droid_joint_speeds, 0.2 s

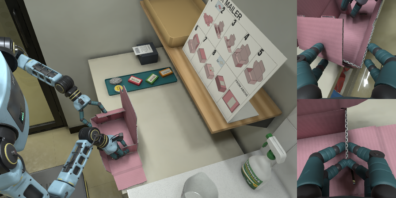R joints 11 22 -52 107 -12 -78 153, 459 -95 826, 61 -9 -79, -13 -99 2, 0, tips 19 -6 128, 19 6 129, -19 6 128, -19 -4 128. L joints -16 49 -30 127 38 -31 58, 372 92 873, 51 -63 -59, -86 -41 -31, 81, tips 19 47 131, 19 -50 131, -19 -47 131, -19 47 131. Torso joints 761. Base. Camera 340 -638 1906, 24 58 -78, 95 -31 6

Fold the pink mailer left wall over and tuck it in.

[0.00, 0.00, 0.00, -0.01, 0.00, 0.00, 0.00, 1.00, 0.000, 0.000, 0.000, 0.000, 0.000, 0.000, 0.000, 0.000, 0.000, 0.000, 0.000, 0.000, -0.12, -0.49, 0.08, -0.13, -0.68, -0.03, 0.07, 0.35, 0.000, 0.000, 0.000, 0.000, 0.010, 0.001, 0.000, 0.000, 0.000, 0.000, 0.000, 0.000, 0.000, 0.000, 0.000, 0.00]
